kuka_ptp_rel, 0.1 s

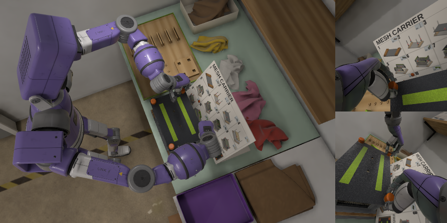R joints 88 23 -84 50 113 -62 -69, 577 -78 187, 0 -1 -100, 8 100 -1, 18, tips 15 30 124, 24 62 126, 6 63 125, -10 40 64. L joints 83 37 -88 104 34 -93 104, 508 152 188, 0 0 -100, -82 -58 0, 18, tips 16 -31 124, 24 -64 125, 6 -64 125, -10 -40 63. Torso joints 504. Base. Camera 454 -413 1414, -2 35 -94, 100 -8 -5

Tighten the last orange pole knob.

R: PTP_REL {A1 0.75, A2 2.43, A3 -2.83, A4 5.79, A5 -5.31, A6 6.22, A7 13.62}
R: GRIP(3.1)
R: SET_thumb({thumb_x -0.1, thumb_y 1.5, thumb_z -0.7})
R: SET_index({index_x -0.1, index_y -2.1, index_z -1.2})
R: SET_middle({middle_x 0.4, middle_y -1.0, middle_z -0.7})
R: SET_ring({ring_x 0.0, ring_y 0.1, ring_z -1.7})
L: PTP_REL {A1 0.74, A2 2.94, A3 -1.32, A4 0.98, A5 0.46, A6 8.12, A7 -8.39}
L: GRIP(3.1)
L: SET_thumb({thumb_x 0.0, thumb_y -1.5, thumb_z -1.0})
L: SET_middle({middle_x -0.8, middle_y 1.3, middle_z 0.1})
